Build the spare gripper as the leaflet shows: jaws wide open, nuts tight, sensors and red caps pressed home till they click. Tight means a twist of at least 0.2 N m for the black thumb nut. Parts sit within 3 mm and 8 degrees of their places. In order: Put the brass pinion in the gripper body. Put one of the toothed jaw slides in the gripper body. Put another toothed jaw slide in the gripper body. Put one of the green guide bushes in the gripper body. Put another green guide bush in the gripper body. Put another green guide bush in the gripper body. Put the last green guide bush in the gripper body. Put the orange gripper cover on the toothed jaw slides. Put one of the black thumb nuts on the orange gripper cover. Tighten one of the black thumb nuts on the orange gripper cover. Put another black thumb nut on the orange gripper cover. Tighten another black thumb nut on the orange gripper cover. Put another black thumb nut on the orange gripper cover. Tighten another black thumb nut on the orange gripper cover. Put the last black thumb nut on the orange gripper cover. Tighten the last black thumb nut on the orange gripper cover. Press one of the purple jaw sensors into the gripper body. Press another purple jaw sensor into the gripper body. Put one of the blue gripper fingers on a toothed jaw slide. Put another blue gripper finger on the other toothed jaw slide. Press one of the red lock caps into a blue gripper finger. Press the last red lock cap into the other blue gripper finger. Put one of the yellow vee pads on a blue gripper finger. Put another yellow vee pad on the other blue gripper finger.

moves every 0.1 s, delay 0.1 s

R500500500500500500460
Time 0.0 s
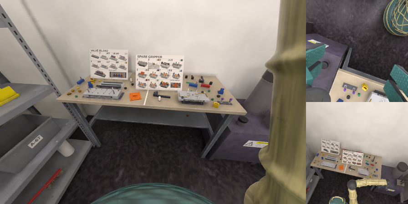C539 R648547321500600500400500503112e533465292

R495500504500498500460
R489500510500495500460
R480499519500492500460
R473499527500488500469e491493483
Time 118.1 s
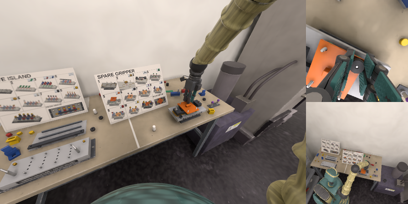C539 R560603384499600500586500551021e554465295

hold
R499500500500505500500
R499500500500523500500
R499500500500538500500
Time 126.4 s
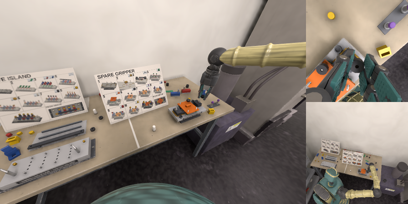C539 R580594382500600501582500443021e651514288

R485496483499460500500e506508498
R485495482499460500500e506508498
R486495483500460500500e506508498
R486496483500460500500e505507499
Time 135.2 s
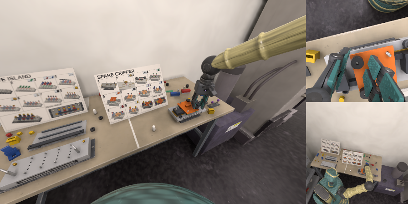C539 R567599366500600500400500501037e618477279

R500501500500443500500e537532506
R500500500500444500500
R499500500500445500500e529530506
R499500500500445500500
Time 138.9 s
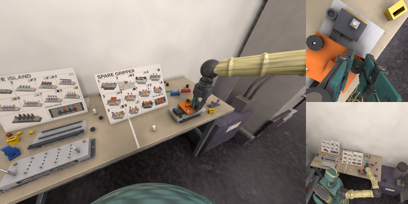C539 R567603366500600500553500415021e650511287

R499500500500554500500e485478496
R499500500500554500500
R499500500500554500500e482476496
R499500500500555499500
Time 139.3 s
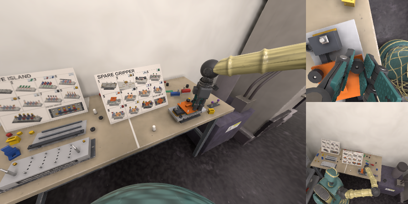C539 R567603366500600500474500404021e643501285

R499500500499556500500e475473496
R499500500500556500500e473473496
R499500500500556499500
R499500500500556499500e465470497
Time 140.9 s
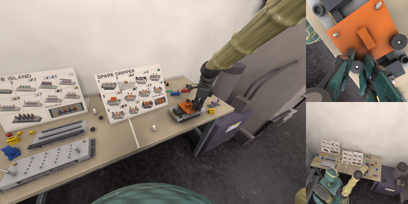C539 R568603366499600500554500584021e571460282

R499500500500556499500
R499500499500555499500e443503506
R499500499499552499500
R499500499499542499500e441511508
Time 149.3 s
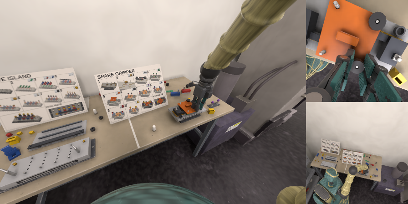C539 R568603366500600500588500547021e553459284

R499501500500522500500
R499501500500540500500e462504505
R499501500500529499500
hold
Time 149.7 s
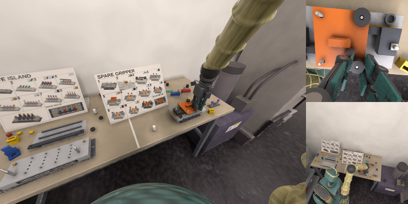C539 R568603366500600500599500514021e546460285

R499501500500503500500
hold
R499501500500501500510
R499501500500501500509
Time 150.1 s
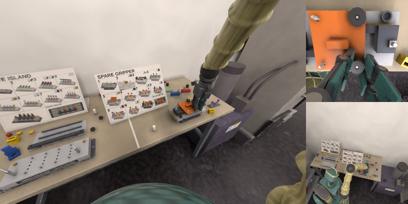C539 R568603366500600500599500511022e542461286

hold
hold
hold
hold
Re495501501
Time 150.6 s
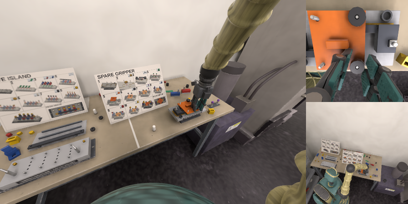C539 R568604366500600500600500510030e542461286

Re484503502
R499500500e475505504
Re472506505
R500500500e471508505
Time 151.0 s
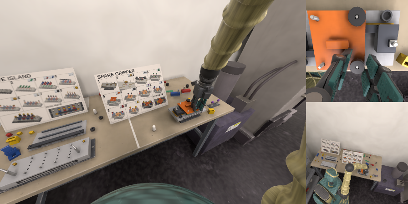C539 R567604366500600500600500510030e536462286

Re474508504
hold
hold
hold
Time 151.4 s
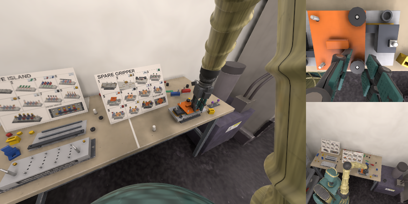C539 R568604366500600500600500510030e527464288

R499489500
R495479499500496500505
R479480497500482500500
R463488494500468500500
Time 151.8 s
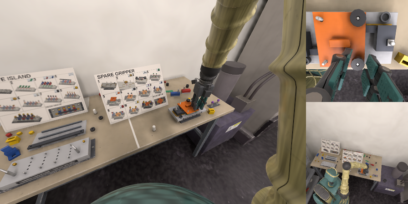C539 R567599366500600500599500512031e525463285

R456496492500461500500
R455499492500458500500
R455500492499458501500e518492488
R454501492499459501500e520493492
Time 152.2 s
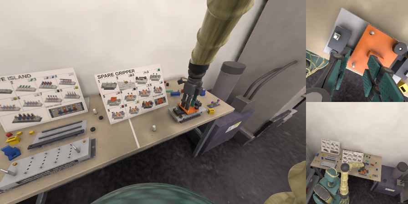C539 R549596363501600500578499563035e527459276

R454501493500459501500e519495495
R454501492500458501500e519496499
R454501492499458501500e519498502
R454501492499459501500e518499506
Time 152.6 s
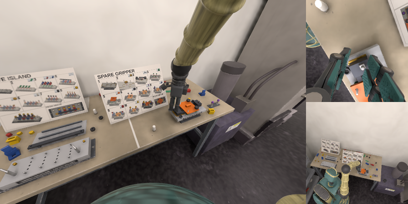C539 R529597360501600500525500597035e534457273

R454501492500459501500e517501509
R454501492500459501500e516502512
R454501492499459501500
R454502493499458501500
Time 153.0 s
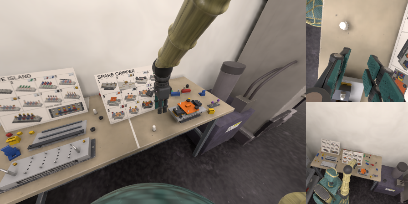C539 R508597357501600500463500593035e540457276

R454502492500459501500
R454501492500459501500
R454501492500459501500e509511526
R454502492499459501500
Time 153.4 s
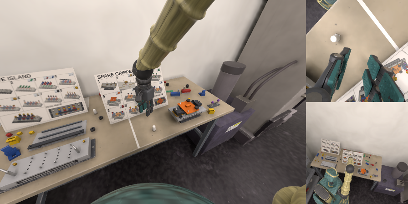C539 R488598354501600500415501552035e542460284

R455501493499459501500
R454501492500459501500
R454501491500459501500
R455501492500459501500e496520532
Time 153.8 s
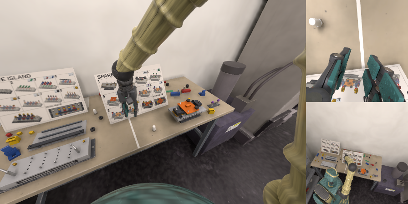C539 R468598351501600500400501491035e543466296

R455502493499459501500e494522534
R455502492499459501500e490524532
R454502492500459501500e487525530
R454501492500459501500e484526529
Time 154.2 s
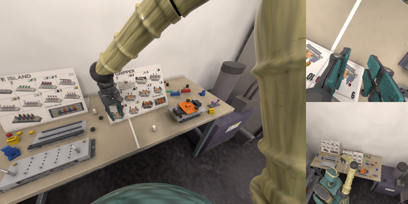C539 R448599348501600499426500433035e540475309

R455501492500459501500e481527527
R455502492500459501500e479528526
R455502492500460501500e477529524
R458502493500462501500e476528520
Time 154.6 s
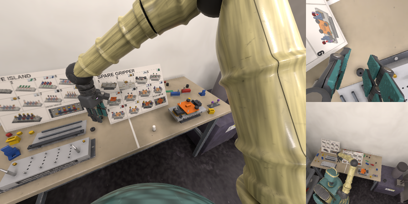C539 R427599345501600499480500402035e531487322

R470508494500473501500e481523515
R484513496501486501500e488515509
R494509499501494501500e495507505
Re499502501
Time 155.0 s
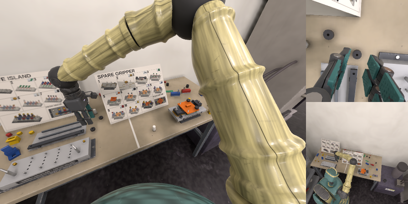C539 R414602343501600500521500402035e523497329

hold
R500500499
hold
hold
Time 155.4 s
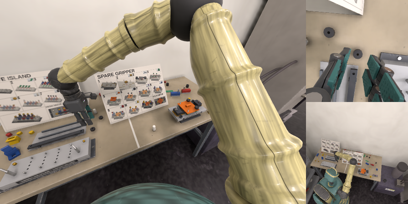C539 R413603343500600500523500403035e522497329

R500508499500504500500
R500518499499508500500
R500526499499508500500
R500528499500506500500
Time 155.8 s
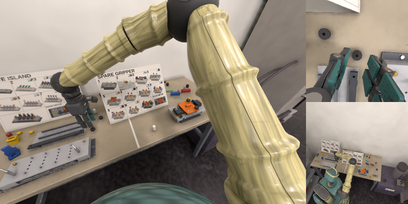C539 R413608342500600499516499401035e521498329

R500525499501504500500
R499520499e493508504
R499514500500500500500e497508506
R501510500
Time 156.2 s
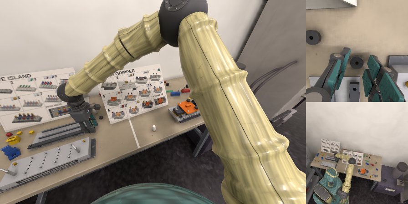C539 R413619342500600500511500401035e517501330

hold
R500501499
R500500500500500500465
hold
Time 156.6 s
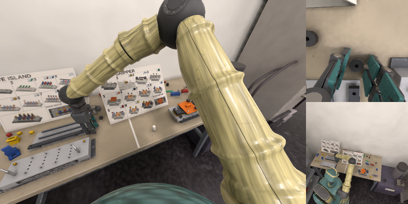C539 R413621342500600500511500401035e516502331

hold
hold
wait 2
R500488500
R500474500
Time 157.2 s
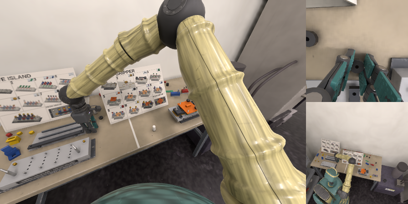C539 R413621342500600500511500401020e516502331

R502460500
R504452501500498500500e519484493
R513452503500493500500e528486497
R525457504500488500500e537487500
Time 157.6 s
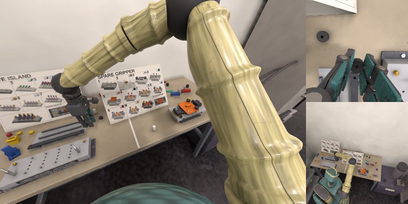C539 R414605342500600500512500401020e522496328

R539470505499482500500e547493506
R548483507499478499500e553500511
R552494509500476499500e556507513
R554500508500474500500
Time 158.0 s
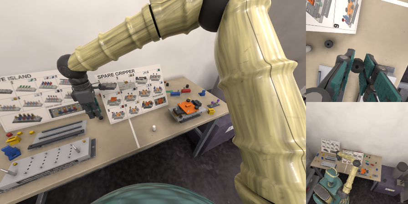C539 R429591344499600500537500407020e541493329

R555502507500474500500
R555502508500474499500e556514508
R554502508500474499500e556517507
R554502508499474499500e556518503
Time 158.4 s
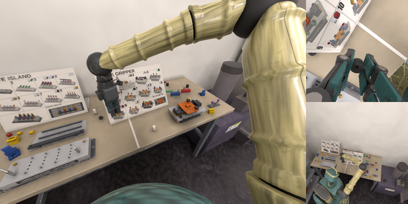C539 R453591347499600500570501428020e567497333

R555502508500475499500e556519500
R554502508500475499500e556521497
R554502508500474499500e555522494
R554502508500474499500e554522491
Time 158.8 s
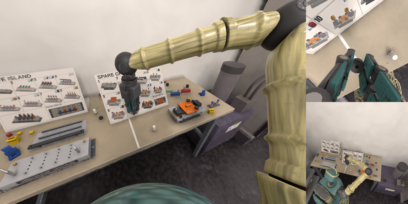C539 R477591350499600500592501460020e593506332

R554502508500474499500e553522489
R554502508500474499500e552524486
R554502508500475499500e551524483
R554502507500475499500e549525480
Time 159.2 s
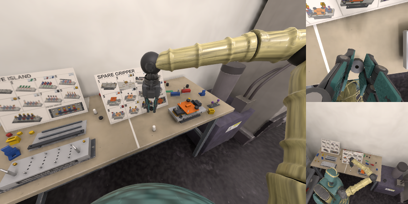C539 R501592353499600500600501498020e617516327

R554502508500474499500e547524477
R554502508500474499500e544525475
R554501508500474499500e542525474
R554502508500474499500e540525472
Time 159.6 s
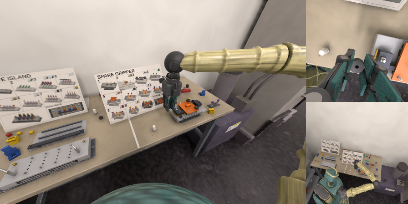C539 R525592356499600500593501537020e638527316

R552502507500475499500e536524472
R548503507500477499500e531522473
R533508505500484499500
R518513503500491499500
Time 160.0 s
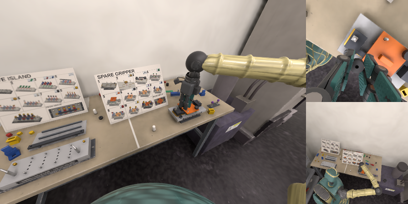C539 R548593359499600500573500568020e654538303

R506510502
R501505500
hold
hold
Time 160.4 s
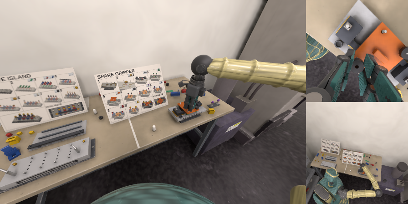C539 R553597360500600500568500574020e657541301

hold
R500505500
R500509500
R500510500
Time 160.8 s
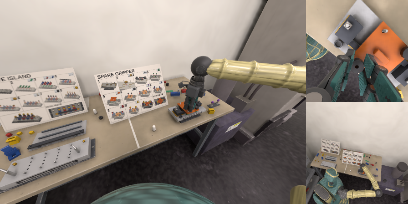C539 R553599360500600500568500574020e657541301

R499508500
R499507500
R499506500
hold
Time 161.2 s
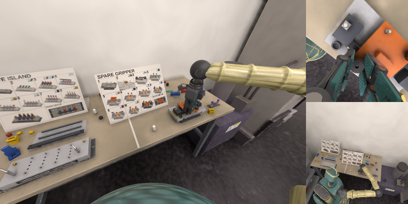C539 R553602360500600500568500574020e657542301

hold
R499501500500511500500e500502501
R499501500500525500500
R499501500500538500500
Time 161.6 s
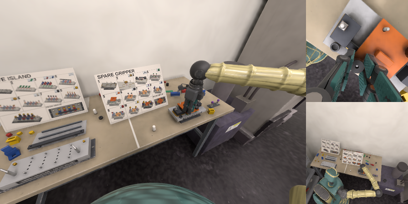C539 R553603360500600500576500565020e657543302

R499501500500547500500e499494498
R499501500500551500500
R499501500500552500500e499492498
R499501500500552500500
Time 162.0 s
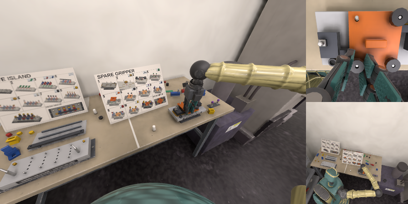C539 R553603360500600500600500500020e656539301

R499501500500552500500e499491497
R499501500500552500500
R499501500500552500500e498492498
R499501500500552500500
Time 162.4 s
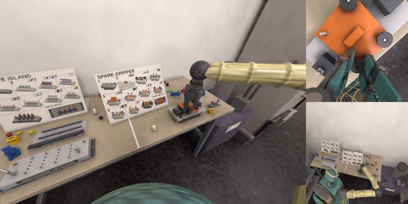C539 R553603360500600500570500429020e656535300

R499501500500551500500e498490497
R499501500500551500500
R499501500500552500500e498491497
R499501500500552500500
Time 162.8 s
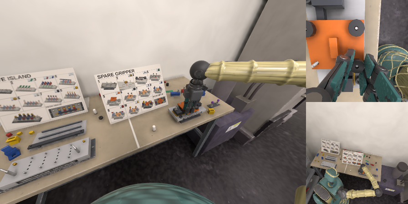C539 R553603360500600500499500400020e654531299

R499501500500551500500e498490497
R499501500500551500500
R499501500500551500500e496488497
R499501500500552500500
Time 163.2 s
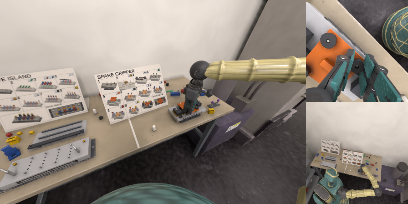C539 R553603360500600500428500430020e653526297

R499501500500552500500e495487496
R499501500500552500500
R499501500500551500500e495487496
R499501500500551500500
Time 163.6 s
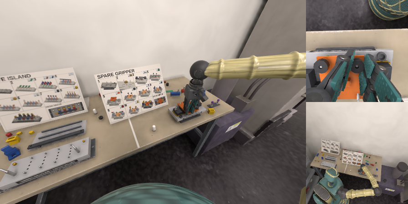C539 R553603360500600500400500502020e650519296

R499501500500551500500e493485496
R499501500500552500500
R499501500500552500500e492483496
R499501500500552500500
